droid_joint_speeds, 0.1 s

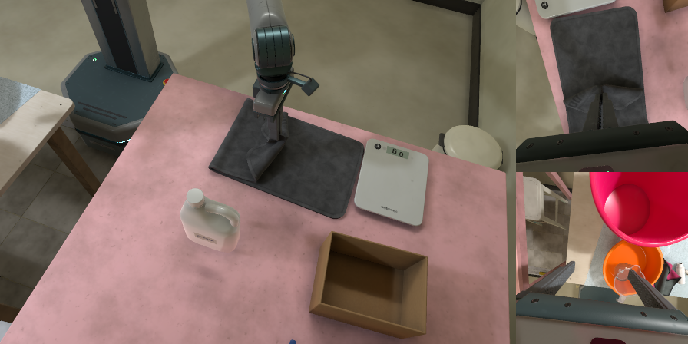R joints 101 -1 -89 58 99 -97 60, 673 74 236, 0 0 -100, 0 -100 0, 128. L joints 47 79 -38 59 72 -92 -118, 443 858 77, 1 13 -99, 100 -7 0, 5. Torso joints 619. Camera 963 944 795, -48 -11 -87, -32 95 6

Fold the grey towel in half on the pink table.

[0.00, 0.00, 0.00, 0.01, 0.00, 0.00, 0.01, 0.00, 0.25, -0.25, -0.06, -0.69, -0.61, 0.49, -0.43, 0.95, 0.000]
